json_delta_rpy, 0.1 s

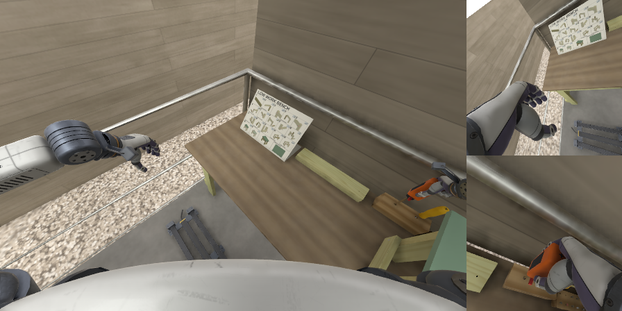R 409 -790 211, 9 5 -100, 56 -83 1, 36, tips 16 22 124, 24 73 125, 6 73 125, -10 42 56, -22 42 51. L 442 285 384, 0 0 -100, -97 26 0, 54, tips 15 -13 125, 21 -81 126, 4 -82 125, -13 -81 122, -27 -84 109. Base. Head 0 52. Camera 125 -1 817, 62 0 -79, 0 -100 0

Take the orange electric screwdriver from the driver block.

{"right": {"position": {"x": 0.9, "y": 0.1, "z": 8.2}, "rotation": {"roll": 0.3, "pitch": 0.0, "yaw": 0.0}, "grip": 0.22, "thumb": {"thumb_x": 0.0, "thumb_y": 3.2, "thumb_z": -2.0}, "index": {"index_x": -0.8, "index_y": -1.3, "index_z": -1.1}, "middle": {"middle_x": 0.3, "middle_y": -2.2, "middle_z": -1.1}}}
